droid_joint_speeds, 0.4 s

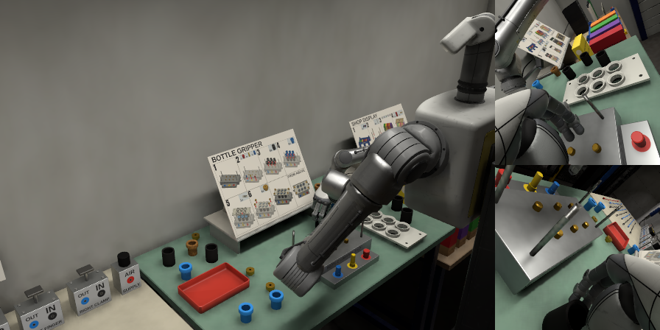R joints 42 41 -63 88 89 -49 -70, 591 -136 49, 17 5 -98, -25 97 0, 36, tips 14 24 134, 26 77 135, 6 76 135, -11 43 65. L joints 21 28 -63 129 23 -73 16, 394 -21 150, 0 -1 -100, -43 90 -1, 56, tips 13 -15 134, 26 -86 135, 7 -87 135, -11 -44 71. Torso joints 913. Base. Camera -430 1126 1016, 69 -59 -42, -66 -75 -1

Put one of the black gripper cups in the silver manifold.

[-0.05, 0.15, 0.00, 0.46, -0.46, 0.14, 0.84, 0.80, 0.000, 0.000, 0.000, 0.000, 0.000, 0.000, 0.000, 0.000, 0.000, 0.000, 0.003, -0.007, -0.12, 0.22, 0.41, 0.02, -0.06, -0.04, 0.30, 0.46, 0.000, 0.000, 0.000, 0.000, 0.000, 0.000, 0.000, 0.000, 0.000, 0.000, 0.000, 0.000, 0.000, 0.000, 0.000, 0.000]
